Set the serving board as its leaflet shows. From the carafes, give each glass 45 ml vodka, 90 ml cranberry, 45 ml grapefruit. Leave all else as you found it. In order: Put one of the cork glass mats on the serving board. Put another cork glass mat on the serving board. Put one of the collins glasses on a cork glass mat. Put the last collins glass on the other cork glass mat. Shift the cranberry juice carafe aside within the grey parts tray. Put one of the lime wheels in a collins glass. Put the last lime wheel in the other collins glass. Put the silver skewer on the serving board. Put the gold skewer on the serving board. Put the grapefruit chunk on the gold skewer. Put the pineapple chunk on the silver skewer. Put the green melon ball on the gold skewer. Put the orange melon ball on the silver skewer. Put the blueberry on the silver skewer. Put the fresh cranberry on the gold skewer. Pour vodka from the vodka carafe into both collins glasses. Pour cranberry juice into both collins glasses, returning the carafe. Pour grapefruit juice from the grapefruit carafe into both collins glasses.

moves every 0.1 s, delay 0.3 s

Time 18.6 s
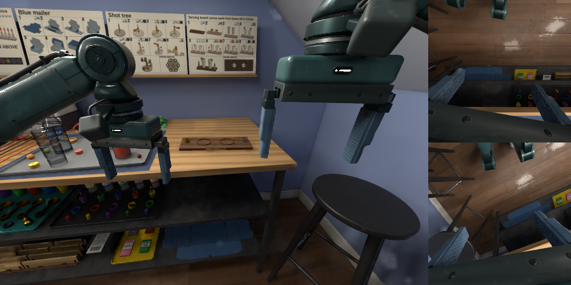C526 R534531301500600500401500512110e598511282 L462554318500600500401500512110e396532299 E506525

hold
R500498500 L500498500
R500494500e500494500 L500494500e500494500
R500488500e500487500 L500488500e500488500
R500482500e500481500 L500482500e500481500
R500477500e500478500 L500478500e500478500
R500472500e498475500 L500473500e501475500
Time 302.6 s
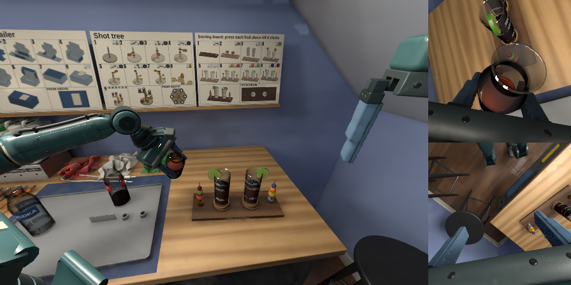C529 R557530286500600500410500544110e610509246 L474582358546585525459546421058e386545300 E526529

L539507529517504507500
L538509527516504506500
L531507523514504505500
L523505518511503504500
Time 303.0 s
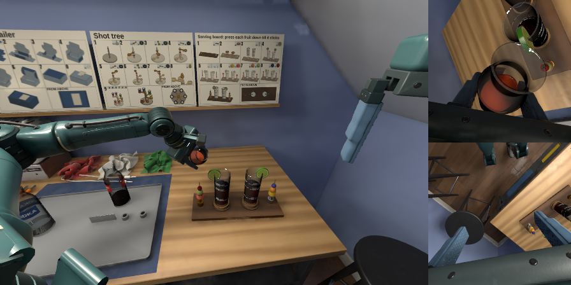C529 R557530286500600500410500544110e610509246 L491584371540581543448558437058e399540315 E526529

L513503512508502503500
L507504508506501502500
L502504505
L500504502
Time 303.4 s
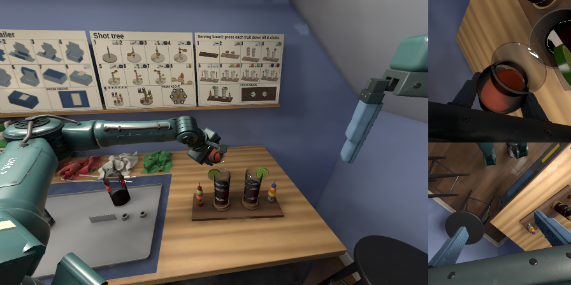C529 R557530286500600500410500544110e610509246 L504587379537575554441565451058e411540324 E526529

L499503500
L499501500
hold
hold
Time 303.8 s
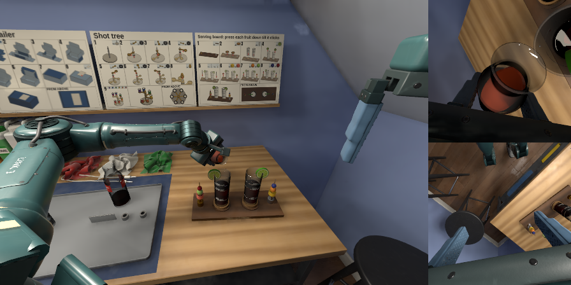C529 R557530286500600500410500544110e610509246 L505588381537573557441566454058e414541326 E526529

L500497500505500502500
L501496501509500503500
L501495501510500503500e502498501
L500494501510500503500e500496500
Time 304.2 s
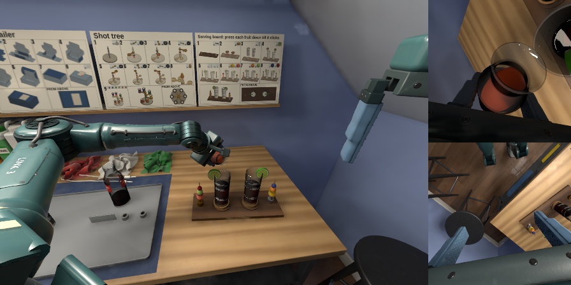C529 R557530286500600500410500544110e610509246 L505589381537573557440566454058e414541326 E526529

L499493501510500503500
L499494500509500503500
L500492500509500503500
L500492500509500503500
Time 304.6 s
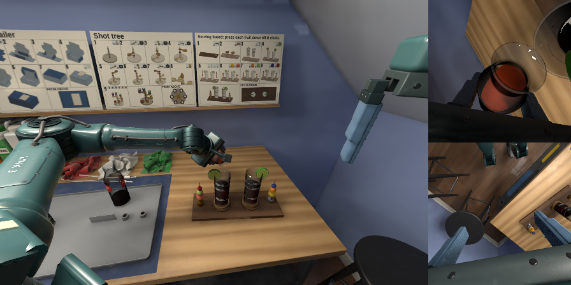C529 R557530286500600500410500544110e610509246 L505587381534566567437569464058e414541326 E526529

L500493500507500502500
L500496500505500501500
L500497500503500501500
L500497499502500501500
